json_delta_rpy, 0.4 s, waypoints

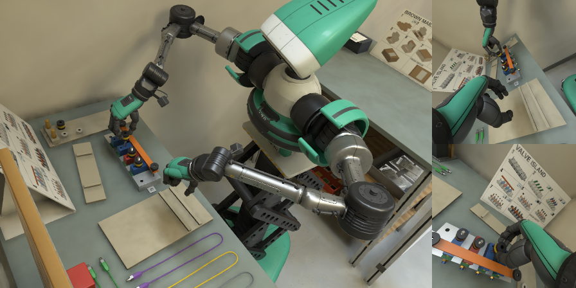R 499 -208 970, 1 1 -100, 100 2 1, 17, tips 15 29 125, 24 62 126, 7 60 125, -10 42 56, -22 42 51. L 446 92 1012, 1 -1 -100, -28 96 -1, 34, tips 15 -23 124, 23 -71 125, 6 -71 125, -10 -40 66, -21 -39 60. Base. Camera 800 638 1801, -46 -57 -68, -85 50 16

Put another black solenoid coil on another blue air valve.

{"right": {"position": {"x": 0.3, "y": 0.0, "z": -28.6}, "rotation": {"roll": 0.1, "pitch": -0.1, "yaw": 0.1}, "grip": 0.03, "thumb": {"thumb_x": 0.8, "thumb_y": 12.3, "thumb_z": -3.0}, "index": {"index_x": -1.2, "index_y": -6.5, "index_z": -2.1}, "middle": {"middle_x": -0.4, "middle_y": -4.9, "middle_z": -2.0}, "ring": {"ring_x": -0.5, "ring_y": -0.5, "ring_z": 0.5}, "little": {"little_x": 0.5, "little_y": -0.4, "little_z": 0.3}}, "left": {"position": {"x": -0.1, "y": -0.1, "z": 0.0}, "thumb": {"thumb_x": 0.2, "thumb_y": 0.2, "thumb_z": 0.0}, "index": {"index_x": 0.0, "index_y": 0.5, "index_z": -0.1}, "ring": {"ring_x": 0.0, "ring_y": 0.0, "ring_z": -0.2}, "little": {"little_x": -0.6, "little_y": 0.0, "little_z": -0.6}}}
